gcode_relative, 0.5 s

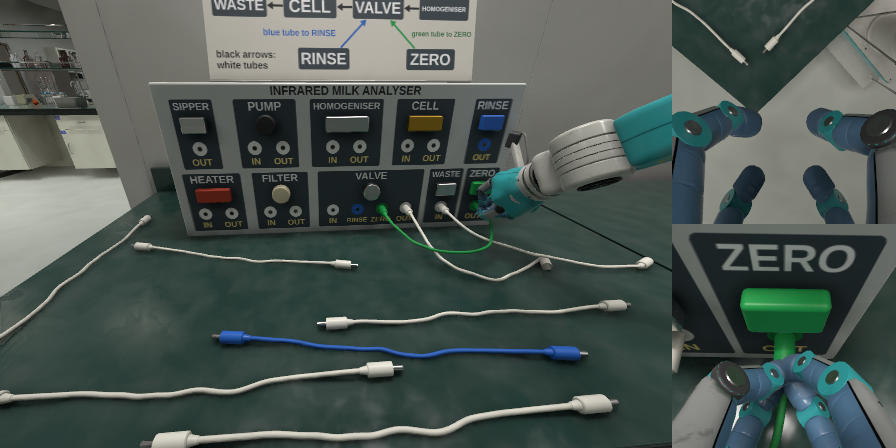R 653 -342 61, 78 1 -62, -43 -72 -55, 0, tips 0 -3 122, 6 0 124, 0 9 123, -9 0 123. L 330 299 339, 0 0 -100, 0 -100 0, 40, tips 0 27 123, 27 0 123, 0 -27 123, -27 0 123. Base. Head -5 26. Camera 168 -7 270, 90 -7 -44, -8 -100 0

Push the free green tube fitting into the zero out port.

T1 G91 G1 X-1.0 Y1.1 Z-0.1 A0.0 B0.0 C0.0 S21.0
T1 M100 (thumb) 0.0 -42.0 25.8
T1 M100 (index) 51.3 0.0 43.1
T1 M100 (middle) 0.0 47.1 38.6
T1 M100 (ring) -48.2 0.0 39.6
T2 G91 G1 X0.1 Y0.0 Z-0.5 A0.0 B0.0 C0.0 S40.6
